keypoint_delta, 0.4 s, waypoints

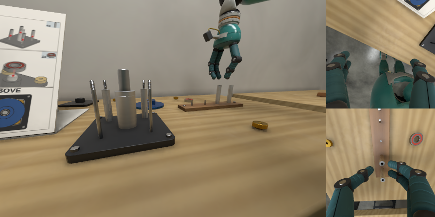R 210 -18 408, 0 100 0, -28 0 96, 30, tips 0 -24 145, 12 23 147, -12 23 147. L -264 -77 -13, 0 100 0, 76 0 65, 126, tips 0 75 145, 12 -74 147, -12 -74 147. Base. Camera 102, 0 26 97, 100 0 0

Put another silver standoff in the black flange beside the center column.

R499562500502500496499500505t500500500i500500500m500500500 L500500500
